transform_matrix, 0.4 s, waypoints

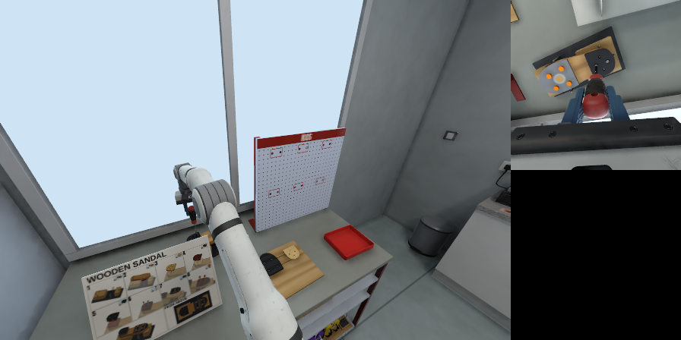R 752 113 287, 1 -1 -100, 10 100 0, 31. Base. Camera 8 112 843, 82 -38 -43, -42 -91 0
matrix: -0.995 0.098 0.008 0.752 0.098 0.995 -0.006 0.113 -0.009 -0.005 -1.000 0.287; gripper: 0.031
base: 0.000 0.000 0.000

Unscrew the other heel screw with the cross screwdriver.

matrix: -0.635 0.772 0.003 0.752 0.772 0.635 -0.009 0.112 -0.008 -0.003 -1.000 0.291; gripper: 0.022
